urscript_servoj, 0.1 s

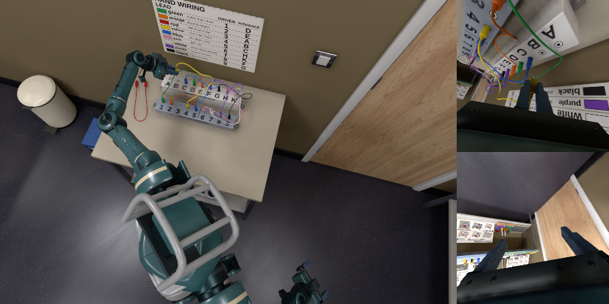R joints 79 88 -109 136 -160 49 -103, 410 -329 98, 71 0 -71, 0 100 0, 110. L joints 123 113 -111 64 113 -68 -61, 300 736 167, 70 -9 -71, 12 99 -1, 13. Torso joints 394. Base. Camera 95 -113 1344, 19 30 -93, 89 -46 3
servoj([1.3752, 1.5392, -1.9053, 2.3737, -2.8012, 0.8564, -1.7901]) # right
rq_move(0) # right
servoj([2.1499, 1.9773, -1.9455, 1.1107, 1.9764, -1.1915, -1.0691]) # left
rq_move(226) # left
set_torso([0.394])
set_base([0.000, 0.000, 0.0000])

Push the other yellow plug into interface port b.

servoj([1.3788, 1.5423, -1.9025, 2.3767, -2.7937, 0.8582, -1.7959]) # right
servoj([2.2434, 1.9753, -2.1136, 1.0360, 2.0222, -1.1334, -1.1682]) # left
rq_move(255) # left
set_torso([0.392])
set_base([0.000, 0.000, -0.0002])
